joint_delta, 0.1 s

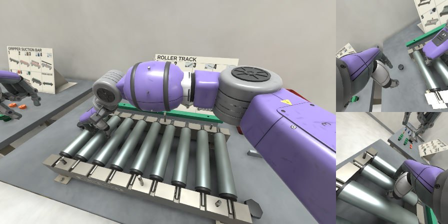R joints 127 -4 -94 79 90 -49 7, 470 245 880, 0 1 -100, 22 97 0, 20, tips 15 22 124, 15 70 125, 7 45 63, -10 43 56. L joints 134 91 -75 114 86 -79 23, 458 405 1012, 0 0 -100, -100 0 0, 26, tips 15 -18 124, 15 -76 125, 7 -43 74, -10 -40 66. Torso joints 311. Base. Head 0 39. Camera 202 0 1203, 78 0 -63, 0 -100 0

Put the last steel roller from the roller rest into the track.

R499498499498499501501485t503529491i504473490m500500500r500499501 L500500500500500500500501t500500500m500500500r500500499 B500500500
